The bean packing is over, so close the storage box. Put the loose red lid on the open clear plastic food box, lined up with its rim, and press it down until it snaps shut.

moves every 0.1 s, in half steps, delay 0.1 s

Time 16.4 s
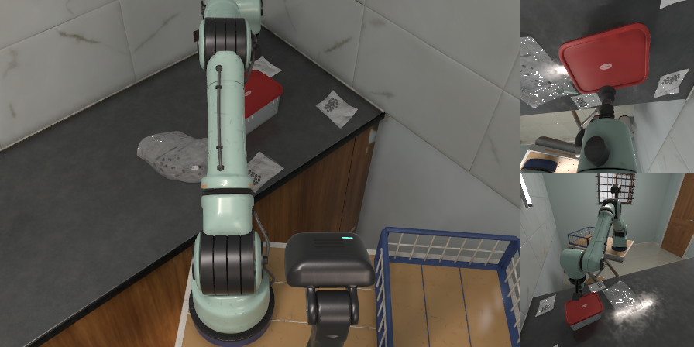C549 R490763571500600500570500571040e483676484

done
